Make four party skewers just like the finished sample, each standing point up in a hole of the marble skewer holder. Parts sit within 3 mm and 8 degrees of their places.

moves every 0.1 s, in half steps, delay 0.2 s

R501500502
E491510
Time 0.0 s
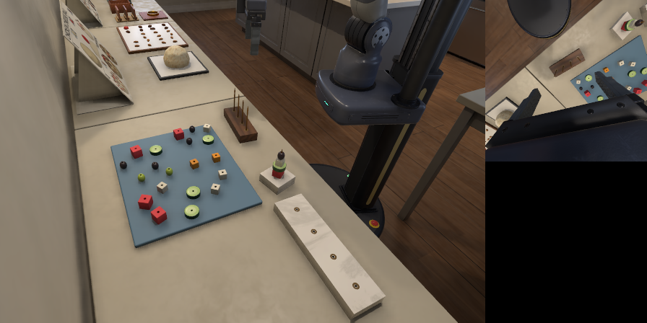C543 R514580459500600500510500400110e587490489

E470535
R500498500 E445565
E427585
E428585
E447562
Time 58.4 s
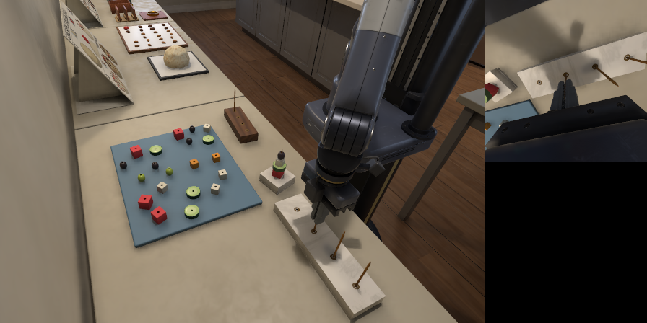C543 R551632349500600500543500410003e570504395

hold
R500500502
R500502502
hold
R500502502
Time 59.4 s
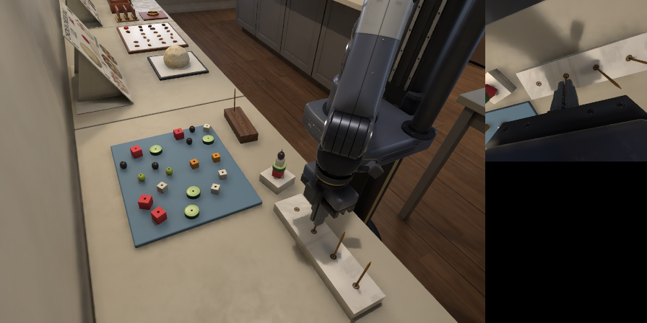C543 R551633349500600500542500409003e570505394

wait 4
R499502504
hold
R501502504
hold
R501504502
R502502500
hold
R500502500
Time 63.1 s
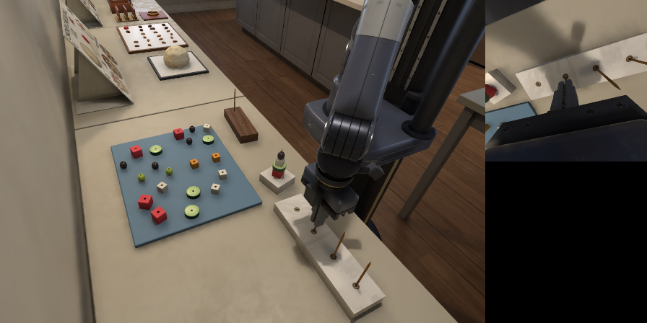C543 R551633348500600501543500409003e570506393

hold
R497502505
R496502507
R496502509
R498504508
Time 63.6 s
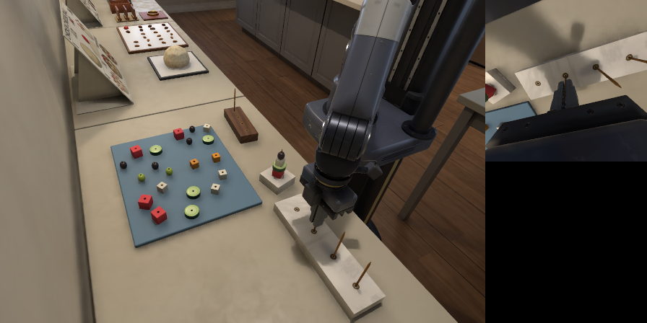C543 R550633349500600500542499409003e569506394

R500502508
R502502509
R502504511
R504504509
R506502510
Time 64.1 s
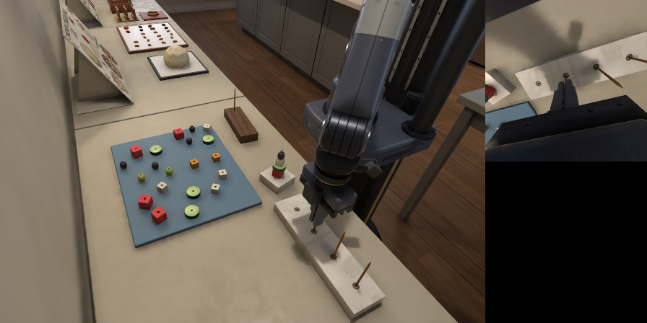C543 R550633349500600498542499409003e570505394

R506504508
R505504505
R503502503
R501504502
hold
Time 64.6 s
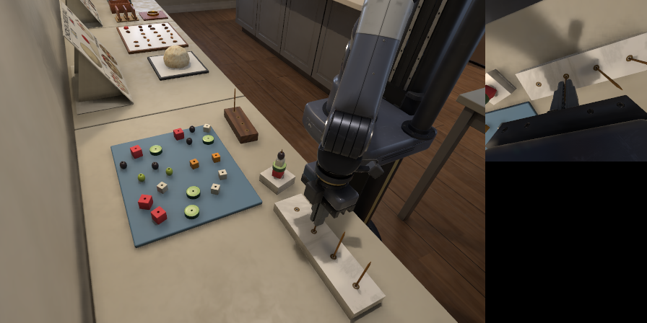C543 R551633349499600499542499409003e570505394

R500502502
R501502502
R502502500
hold
R500502500
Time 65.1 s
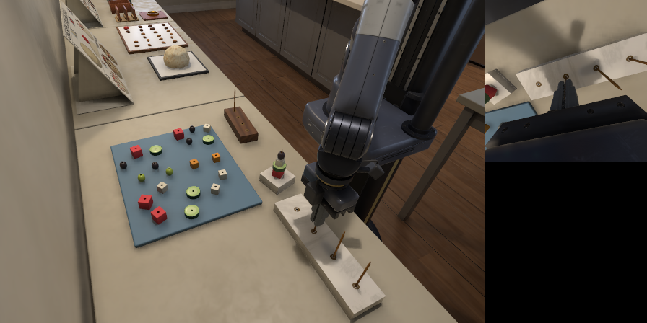C543 R551633349499600500542500409003e570505393

R498502500
hold
R498504500
R498502501498502500500
R498502501498506500500
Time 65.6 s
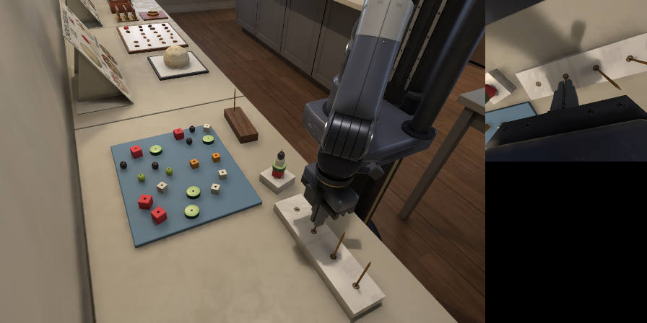C543 R551633349500600501542501409003e570506393

R498502501500502502500
R498502500500496502500
R500502502500492502500
hold
R497504503498504500500
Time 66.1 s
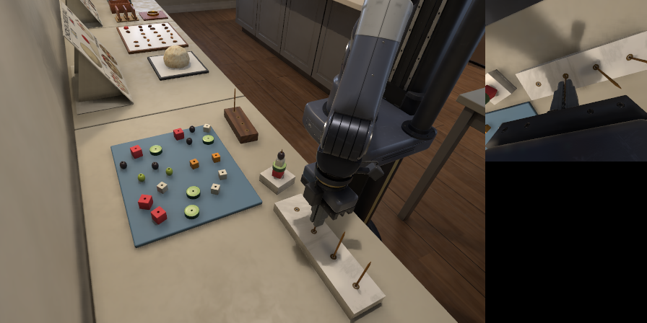C543 R551633348500600501542500409003e570506393

R500502502500508500500
hold
R499502504500498500500
R501502504498494500500
R501504502500494500500
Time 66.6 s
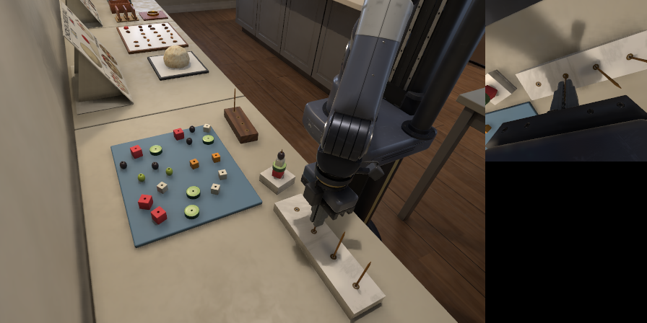C543 R551633348500600500541501409003e570506393

R502502500500500500500
R501502502500506500500
R501502502500506500500
R500502500500500500500
R500504500500494500500
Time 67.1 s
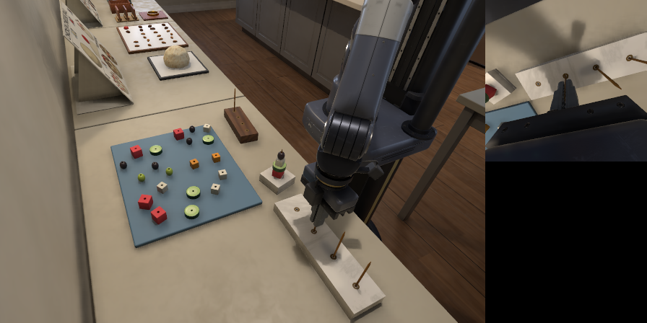C543 R551633349500600500541500409003e570506393

R500502502
hold
R498502501498504500500
R498504501500508500500
R497502503500502500500
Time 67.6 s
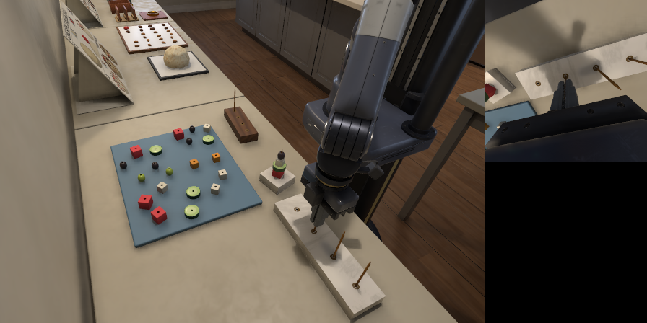C543 R551633348500600500543500410003e570506393

R499502504500494500500
R499502504500494502500
R499504506
R501502506500504500500
R501502504500508500500
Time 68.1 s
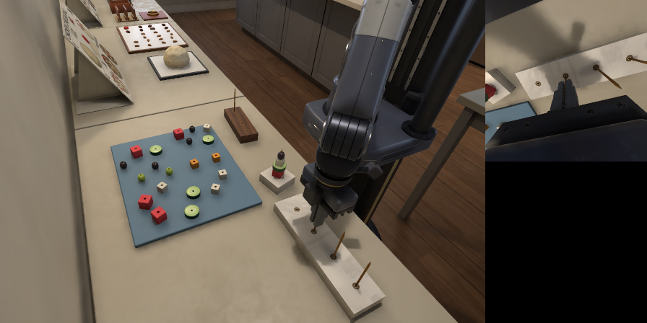C543 R551633349500600500543500410003e570505393

R501502502502504500500
R503504503502496500500
R503502503500492500500
R504502501
R502502500500502498500
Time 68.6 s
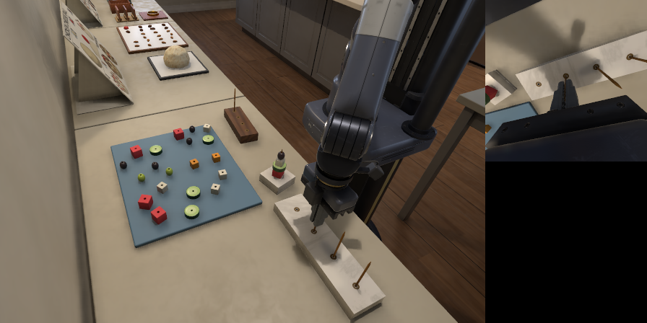C543 R551633349499600500542500409003e570505393

R500502498500506498500
R500504500500506498500
R500502500498500500500
R498502500498494500500
R496502499498494500500
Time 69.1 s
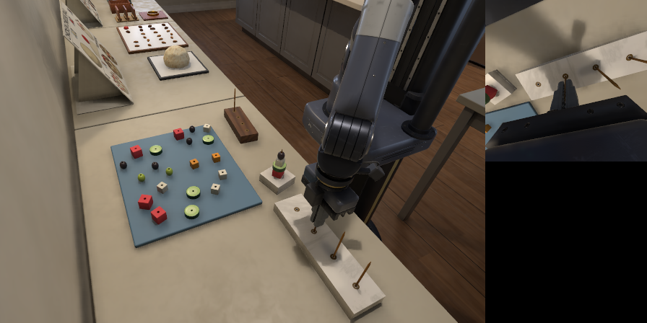C543 R551633348500600501541501409003e570506393

R496502501498500500500
R497502503498506501500
R498502501500506502500
R495502503
R497502505500494502500
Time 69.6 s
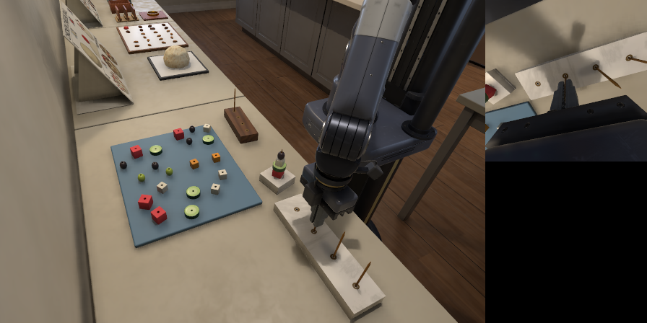C543 R550633348500600500541500409003e570506393

R499502506500492502500
R499504506
R499502506500504500500
R501502506500508500500
R502504507502504500500
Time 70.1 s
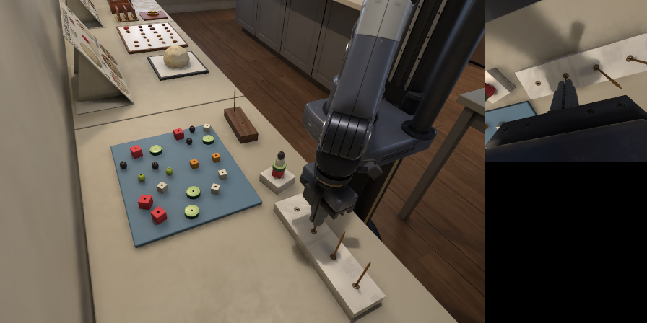C543 R550633349500600499542499409003e570505394

R502502507502496500500
R505502505502492500500
R507504506
R505504505502504499500
R503502503502508499500
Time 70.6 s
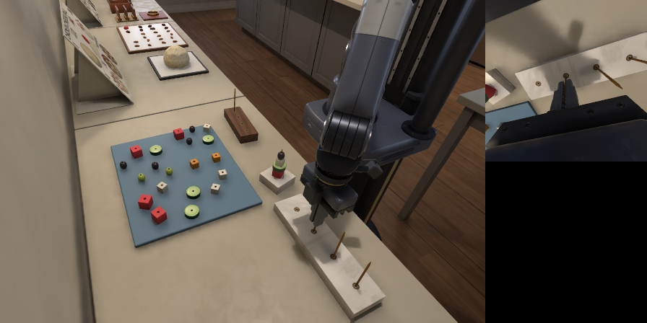C543 R551633349499600499544500410003e570505394

R504502501
R504502501500498498500
R502502499499492498500
R500504498
R500502498500502500500
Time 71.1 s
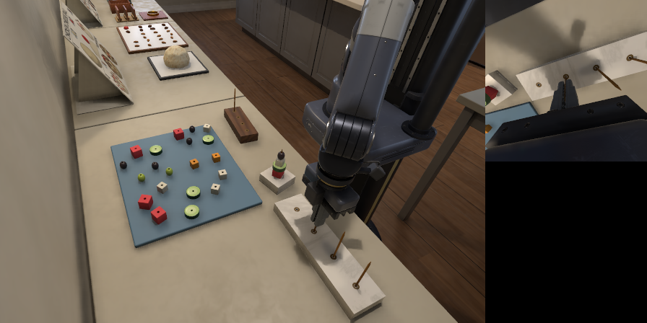C543 R551633349499600500542500409003e570505393

R499502496498506500500
R497502497498506500500
R497502497498500500500
R497502497498494500500
R495502497498494501500
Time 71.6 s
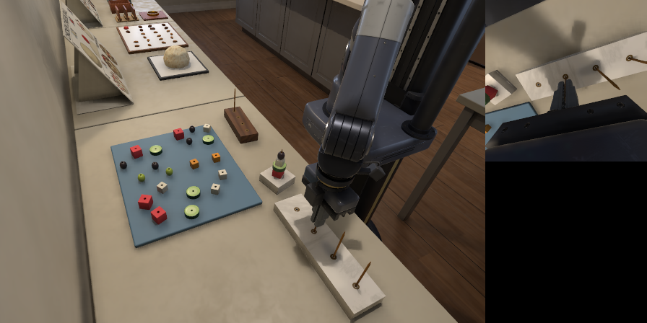C543 R551633348500600501541501409003e570506393

R494502499498498501500
R498502501498506501500
R497502503498508501500
R499502504498502501500
R500502502500496500500
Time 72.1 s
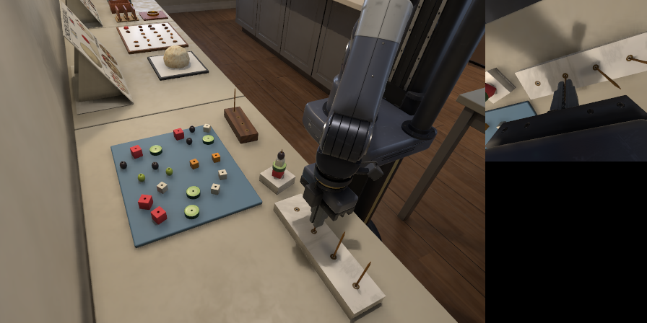C543 R550633348500600500541500409003e570506393

R500502502500492500500
R501502504
R501502504500504502500
R501502504500508500500
R501504504
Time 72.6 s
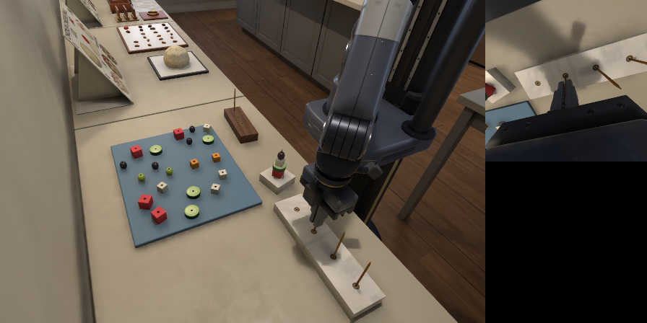C543 R550633348500600500543500410003e570506393

R503504503500498500500
R503502503500492500500
R501502504
R501502504500502498500
R503502503502508500500
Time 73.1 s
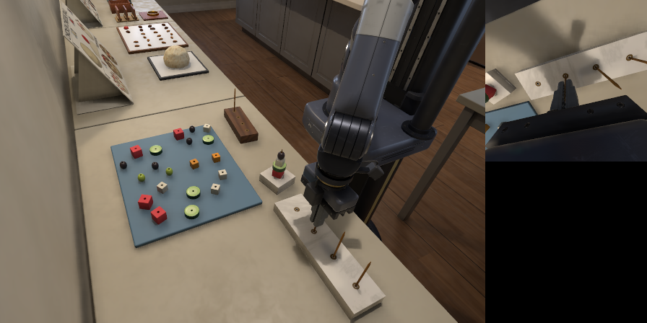C543 R551633349500600499544500410003e570505393

R501504502502506500500
R501502502500498498500
R501502502500494498500
R499502504500494500500
R499504504500500500500
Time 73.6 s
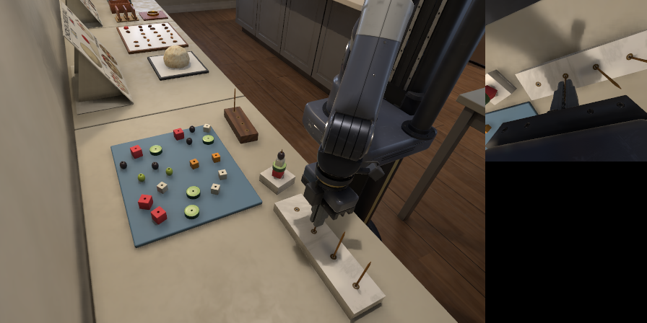C543 R551633348500600500542500409003e570506393

R501504504500506498500
R499502504500506500500
R499502504500502500500
R501502504500496500500
R501504504500492500500
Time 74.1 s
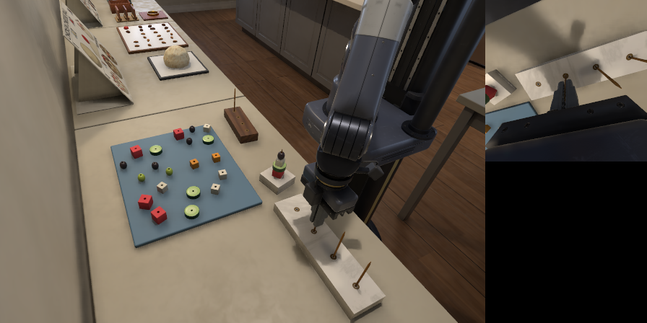C543 R551633349500600500541500409003e570506393

R501502504500496500500
R501502504502504500500
R503502505502508500500
R503504503
R503502503500496498500
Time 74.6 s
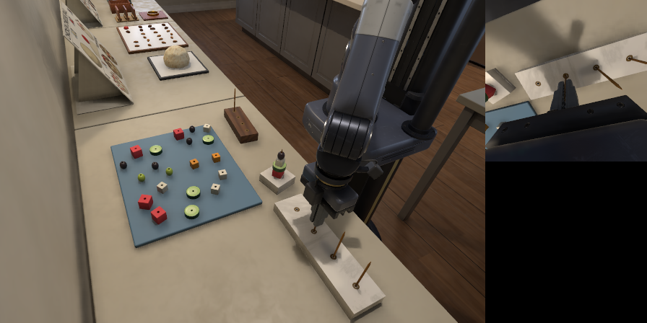C543 R551633349499600500542500409003e570505394

R502502500500492498500
hold
R502504500500502498500
R500502500500506498500
hold
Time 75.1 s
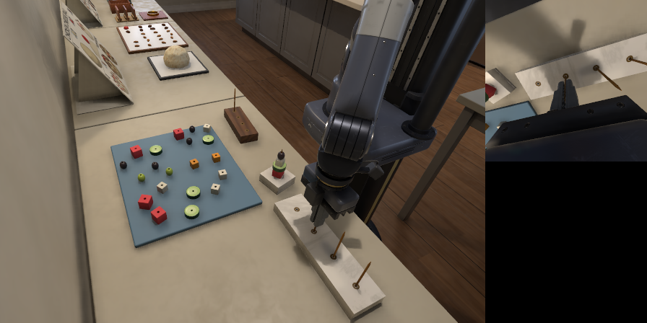C543 R551633349499600500543500410003e570506393

R500502500498498500500
R498504501498494500500
hold
R497502503500502502500
R497502503500506502500
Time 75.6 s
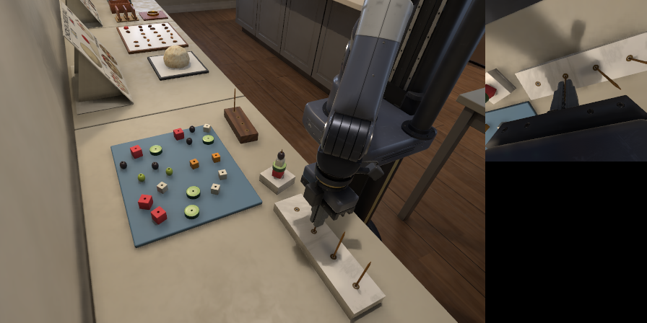C543 R551633348501600500543500410003e570506393

R497502503500506502500
hold
hold
R500498502500500500500
hold
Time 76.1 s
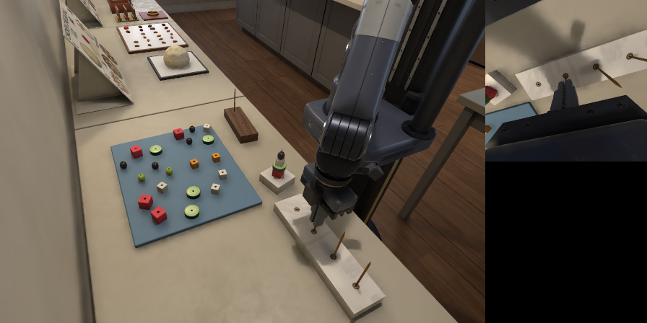C543 R550633349500600500540500408003e570506393

hold
R500500502
R500500502500500500516
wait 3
R500498502
R499484504498496500500
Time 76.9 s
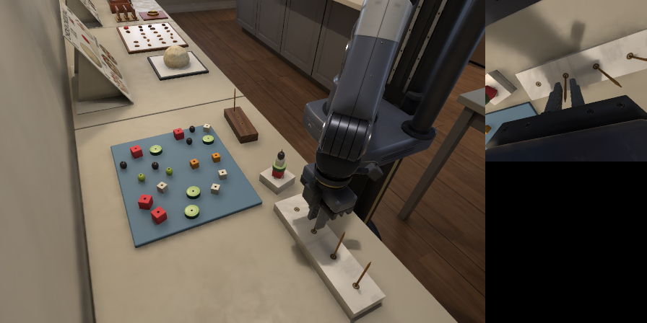C543 R550633348500600500540500409019e570506393

R499468504
R501450504500498502500
R500440502
R501440502500500500500
R501450502
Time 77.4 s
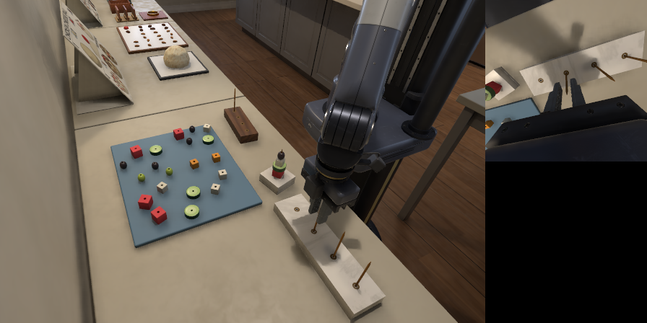C543 R550624349500600500542500409019e572501400

R501468502
hold
hold
hold
hold
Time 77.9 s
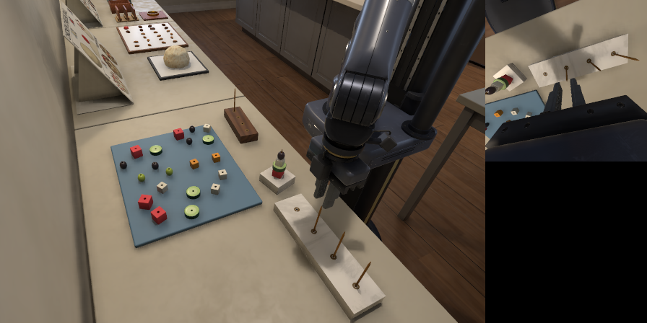C543 R551617349500600500542500409019e574498404

R492500515
R485500527
R478496538
R476496546
R474496549
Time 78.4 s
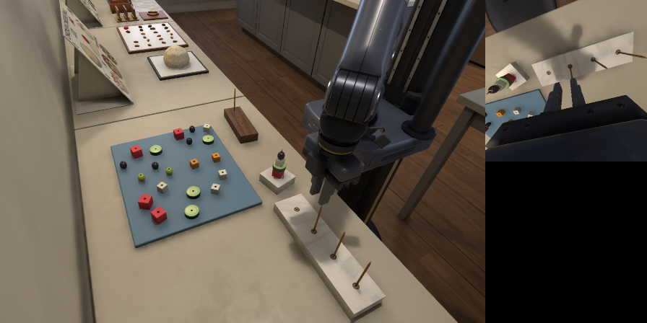C543 R547616355500600500542500409019e573497407

R472496555
R471496561
R469496567
R466494570
R464494572
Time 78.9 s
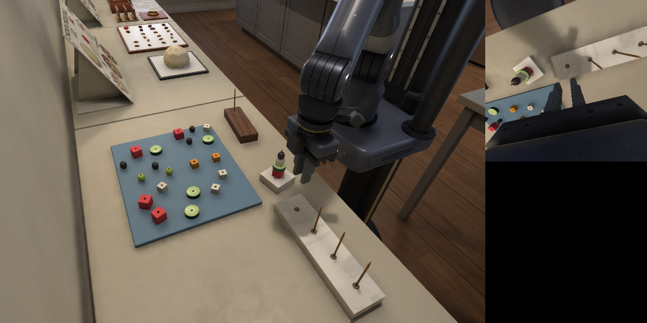C543 R540616369500600500542500409019e572494415

R461496575
R462498579
R461496583
R461494585
R464496588
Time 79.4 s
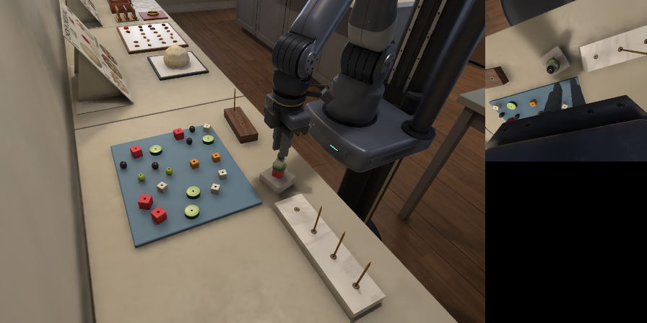C543 R530615390500600499542499409019e571491426

R466498590
R467502593
R469504595
R471502600
R471500602
